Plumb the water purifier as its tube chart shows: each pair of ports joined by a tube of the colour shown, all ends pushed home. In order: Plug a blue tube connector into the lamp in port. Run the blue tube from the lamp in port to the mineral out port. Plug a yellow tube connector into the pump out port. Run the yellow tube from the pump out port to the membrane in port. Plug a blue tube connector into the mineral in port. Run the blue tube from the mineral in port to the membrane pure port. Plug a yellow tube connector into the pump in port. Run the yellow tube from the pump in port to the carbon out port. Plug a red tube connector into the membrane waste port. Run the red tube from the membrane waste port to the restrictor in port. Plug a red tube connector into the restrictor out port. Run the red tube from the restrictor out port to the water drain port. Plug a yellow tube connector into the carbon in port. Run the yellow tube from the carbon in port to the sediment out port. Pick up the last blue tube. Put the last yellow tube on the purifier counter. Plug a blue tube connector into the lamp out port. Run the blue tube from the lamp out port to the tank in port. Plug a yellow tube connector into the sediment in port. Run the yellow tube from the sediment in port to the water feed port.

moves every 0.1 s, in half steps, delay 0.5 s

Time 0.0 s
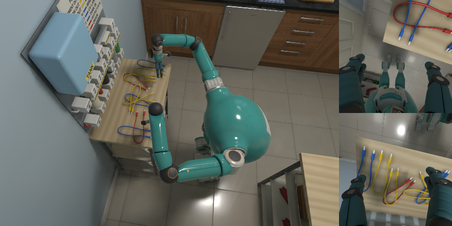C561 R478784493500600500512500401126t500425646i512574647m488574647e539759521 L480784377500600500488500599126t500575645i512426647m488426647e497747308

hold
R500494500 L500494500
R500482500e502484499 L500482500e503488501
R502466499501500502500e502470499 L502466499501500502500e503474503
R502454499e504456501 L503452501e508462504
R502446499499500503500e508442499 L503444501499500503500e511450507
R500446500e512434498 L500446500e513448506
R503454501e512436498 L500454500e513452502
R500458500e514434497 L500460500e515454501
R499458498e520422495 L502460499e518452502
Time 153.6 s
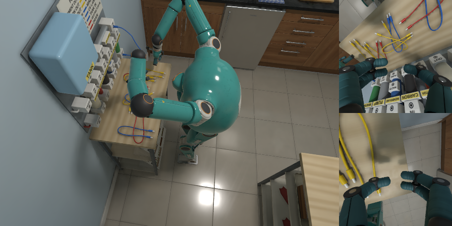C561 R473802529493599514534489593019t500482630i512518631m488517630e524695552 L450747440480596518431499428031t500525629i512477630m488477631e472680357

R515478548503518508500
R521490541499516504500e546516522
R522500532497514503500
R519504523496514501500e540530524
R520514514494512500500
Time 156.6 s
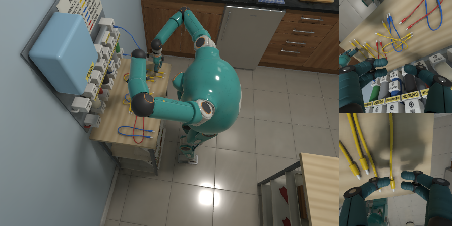C561 R476810512500600503525497597019t500482630i512518631m488517630e521737568 L450748440481597518431500428031t500525629i512477630m488477631e471680357

hold
R500506500i500499500
R500512500
R500518500
R500524500
R500528500t500501500i500499500
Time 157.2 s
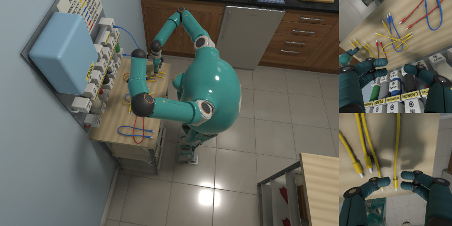C561 R475810511501600504522496597019t500482630i512518631m488517630e518738568 L450748440481597518431500428031t500525629i512477630m488477631e471681357

R500526500
R498518501e499502498
R500510500
R500504500
hold
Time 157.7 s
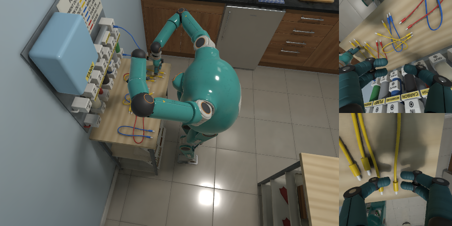C561 R475815511501600504522496597019t500482630i512517631m488517630e518741567 L450748440481597518431500428031t500525629i512477630m488477631e471681357

hold
Rm500499500
hold
hold
Rt500499500
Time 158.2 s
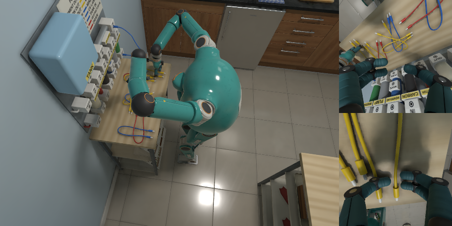C561 R475818511501600503523496597017t500483630i512516631m488517630e518742567 L450749440481597518431500428031t500525629i512477630m488477631e472680357

hold
Rt500504500i500496500m500496501
Rt500505500i500495500
Ri500495500m500495500
Rt500504500i500495500m500495500
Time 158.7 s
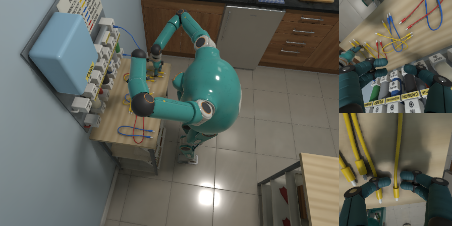C561 R475818511501600503523497597017t500483630i512516631m488516630e518742567 L450748440481597518431500428031t500525629i512477630m488477631e472680357

Rt500503500i500495500m500494500
Rt500503500i500495500m500495500
Rt500504500i500495500m500495500
Rt500504500i500495500m500494500
Rt500502499i500494499
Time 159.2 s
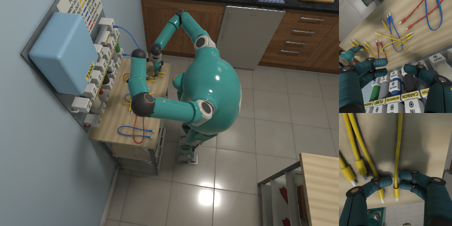C561 R475818511501600503523497597009t500486629i512512631m488512631e518742567 L450748440481597518431500428031t500525629i512477630m488477631e472680357

Rt500500499i500493499m500494499
Rt500502498i500497498m500498498
Rt500506497i500496497m500496497
Rt500509496i500495496m500495497
Rt500509495i500494496m500494496
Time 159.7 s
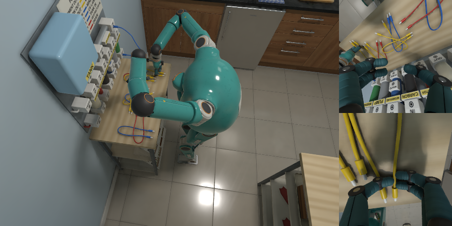C561 R475818511501600503523496597001t500489631i512507632m488506632e518742567 L450748440481597518431500428031t500525629i512477630m488477631e472680357

hold
hold
hold
hold
R500498500
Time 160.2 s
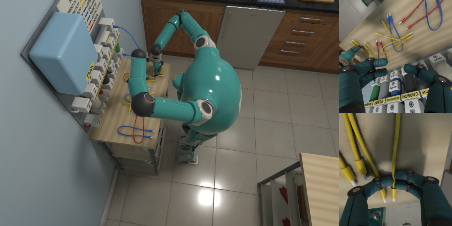C561 R475818511501600503523496597000t500489630i512505632m488505631e518742567 L450748440481597518431500428031t500525629i512477630m488477631e472680357

R500494500
R500488500
R500484500
R500482500
R500480500
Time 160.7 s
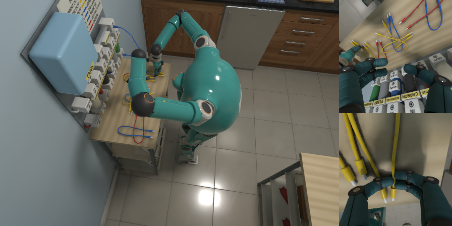C561 R475818511501600503523496597000t500489630i512505631m488505631e518742567 L450748440481597518431500428031t500525629i512477630m488477631e472680357

R500480500
R500482500
R498480501
R498480501
R500488500
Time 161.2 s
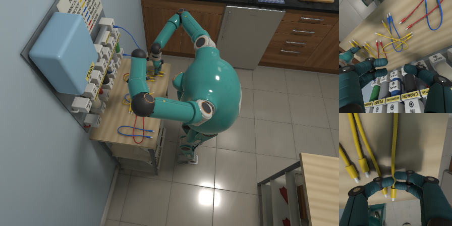C561 R475814511501600503523496597000t500489630i512505631m488505631e518739567 L450748440481597518431500428031t500525629i512477630m488477631e472680357

hold
R500500500
hold
hold
R501492497500494500500
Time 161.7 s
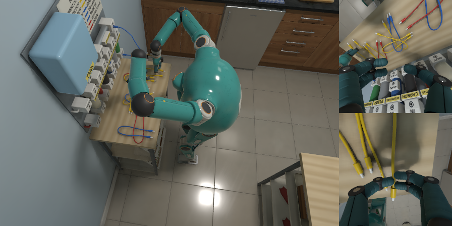C561 R475809511501600504523496597000t500489630i512505631m488505631e518737568 L450748440481597518431500428031t500525629i512477630m488477631e472680357

R501482497498486501500
R503474497498480501500
R504468494498476501500
R504462492498470501500
R504462492499466498500
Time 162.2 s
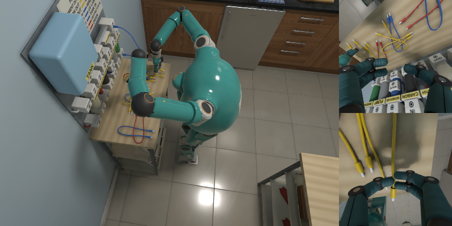C561 R475808511501600504521496598000t500489630i512505631m488505631e518737567 L450748440481597518431500428031t500525629i512477630m488477631e472680357

R504462492499466498500
R503464490498468501500
R503468490498466501500
R501470491497466499500
R499472490497466499500
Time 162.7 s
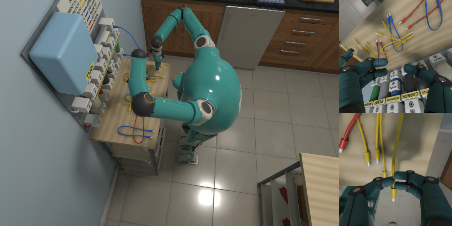C561 R476799509500600502495498600000t500489630i512505631m488505631e519732568 L450748440481597518431500428031t500525629i512477630m488477631e472680357

R499476490497468499500
R499478490499468498500
R499480490499466498500
R498482488497466499500
R497482486497466499500
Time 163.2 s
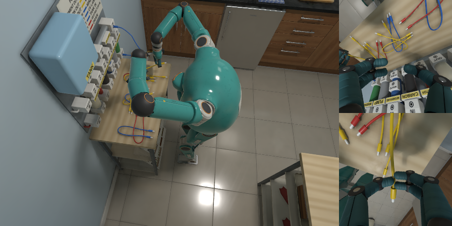C561 R476790506500600500464500593000t500489630i512505631m488505631e519728567 L450748440481597518431500428031t500525629i512477630m488477631e472680357

R497480486499466498500
R497482484499468498500
R497484484499468498500
R495484485499466498500e481492490
R494484483499466498500
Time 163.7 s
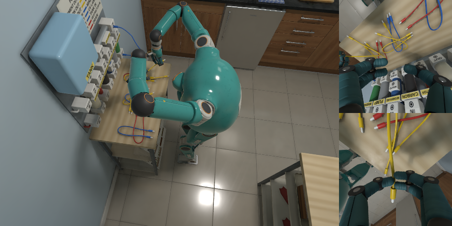C561 R476785503501600499436502577000t500489630i512505631m488505631e516727566 L450748440481597518431500428031t500525629i512477630m488477631e472680357

R495486485499468498500
R495488485497468499500
R494488483497466499500
R494490483499466498500
R494490483499466498500
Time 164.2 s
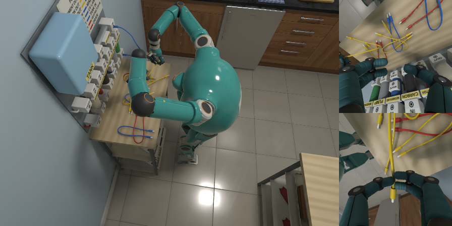C561 R475780499503600499415503553000t500489630i512505631m488504631e511726563 L450748440481597518431500428031t500525629i512477630m488477631e472680357

R494492483499466498500
R493494486499468498500
R493496486501468497500
R493498486501466497500
R491500486501466497500
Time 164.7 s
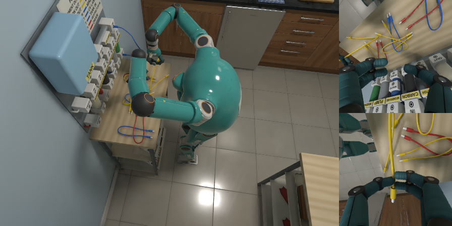C561 R473777494505600499403505523000t500489630i512505631m488504631e505727560 L450748440481597518431500428031t500525629i512477630m488477631e472680357

R491500486501468496500
R489502487503468497500
R486502486503466497500
R485502486503466497500e476490479
R483502487503468497500e477480478
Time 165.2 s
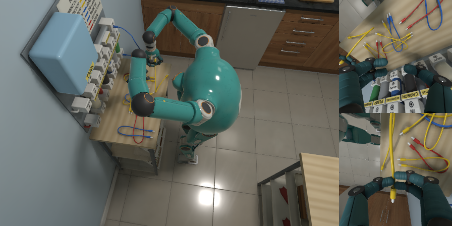C561 R471776490507600502401508491000t500489630i512505631m488504631e499729556 L450748440481597518431500428031t500525629i512477630m488477631e472680357

R482504485503466497500
R478504486503466497500e479486476
R479506488503468497500e481478477
R478504491503468497500
R476506492503466497500e483488476
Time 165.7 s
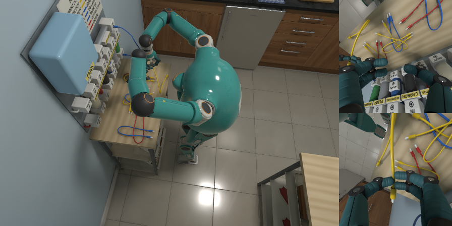C561 R467777487510599507409512461000t500489630i512505631m488504631e492728550 L450749440481597518431500428031t500525629i512477630m488477631e471681357

R474506492504466499500e486478477
R475504494504468499500
R473506497505468496500
R472508499506466498500
R473510501506466498500e491490482
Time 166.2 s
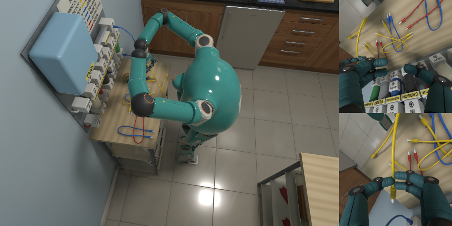C561 R461778484510599513427517434000t500489630i512505632m488504630e486724544 L450748440481597518431500428031t500525629i512477630m488477631e471681357

R473514507506468498500e494480483
R466518512506468500500
R462526518508468497500
R456526524508468499500
R453528529508468499500
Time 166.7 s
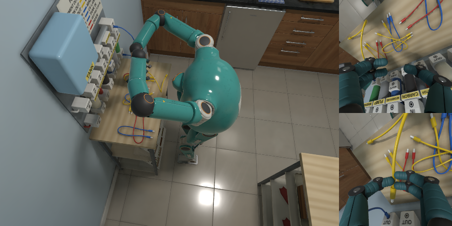C561 R454780483508597521452522415000t500489630i512506632m488504630e482722538 L450748440481597518431500428031t500525629i512477630m488477631e471680357

R454528531508472499500
R453526536506476500500
R452520538504480501500
R458512538503488501500
R470508534503492501500
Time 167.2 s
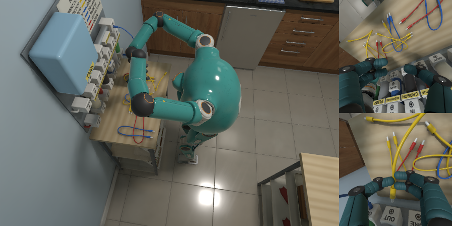C561 R442787489502596529480529406000t500489630i512506632m488504630e481724536 L450748440481597518431500428031t500525629i512477630m488477631e471680357

R478506527
R486504520500498500500
R493502511
hold
hold
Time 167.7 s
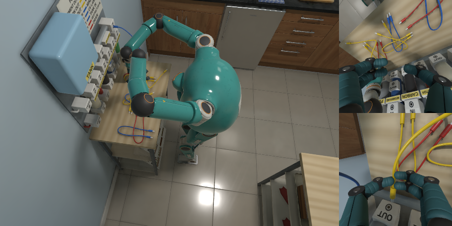C561 R431791500497594533495533406000t500489630i512506632m488504630e481726536 L450748440481597518431500428031t500525629i512477630m488477631e471680357

hold
hold
hold
hold
hold
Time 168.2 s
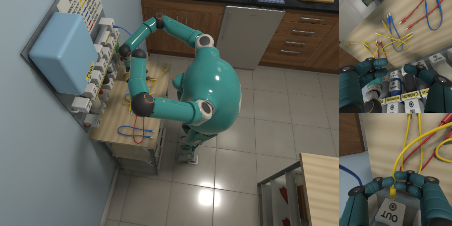C561 R429792502497594533496533406000t500489630i512506632m488504630e481727537 L450748440481597518431500428031t500525629i512477630m488477631e471680357

hold
hold
hold
hold
hold
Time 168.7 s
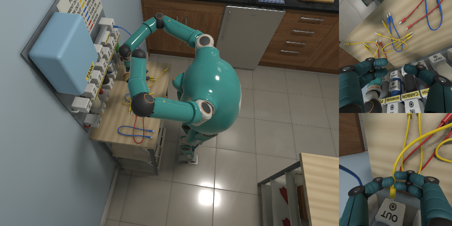C561 R429792502497594533496533406000t500489630i512506632m488504630e481727537 L450748440481597518431500428031t500525629i512477630m488477631e471680357

hold
hold
hold
hold
hold
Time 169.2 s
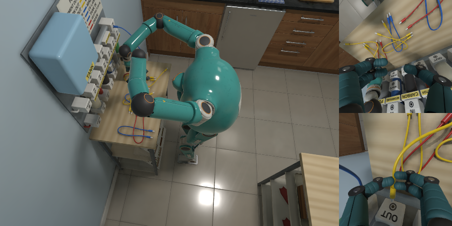C561 R429792502497594533496533406000t500489630i512506632m488504630e481727537 L450748440481597518431500428031t500525629i512477630m488477631e471680357

hold
hold
hold
hold
hold
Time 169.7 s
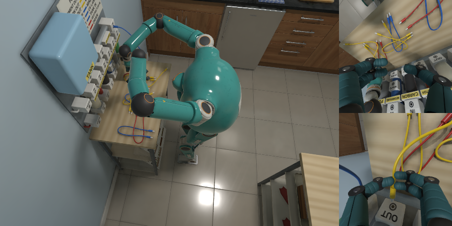C561 R429792502497594533496533406000t500489630i512506632m488504630e481727537 L450748440481597518431500428031t500525629i512477630m488477631e471680357

hold
hold
hold
hold
hold
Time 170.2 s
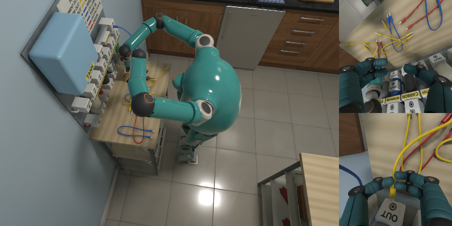C561 R429792502497594533496533406000t500489630i512506632m488504630e481727537 L450748440481597518431500428031t500525629i512477630m488477631e471680357

hold
hold
hold
hold
hold
hold
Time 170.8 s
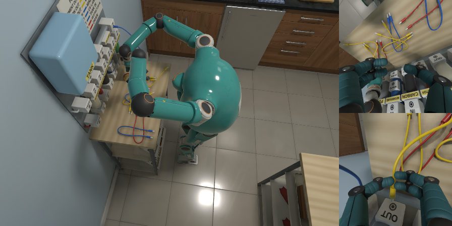C561 R429792502497594533496533406000t500489630i512506632m488504630e481727537 L450748440481597518431500428031t500525629i512477630m488477631e471680357

hold
hold
hold
hold
hold
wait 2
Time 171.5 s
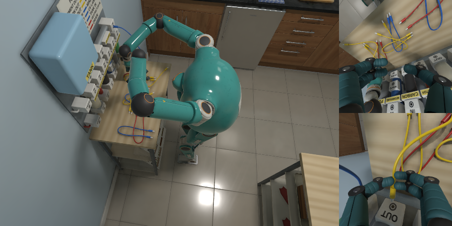C561 R429792502497594533496533406000t500489630i512506632m488504630e481727537 L450748440481597518431500428031t500525629i512477630m488477631e471680357

hold
hold
hold
hold
hold
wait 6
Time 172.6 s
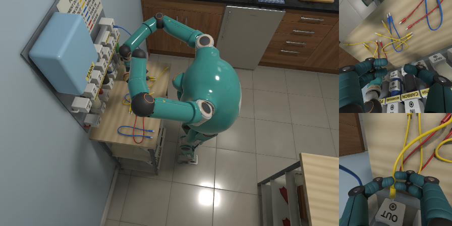C561 R429792502497594533496533406000t500489630i512506632m488504630e481727537 L450748440481597518431500428031t500525629i512477630m488477631e471680357

hold
hold
hold
hold
hold
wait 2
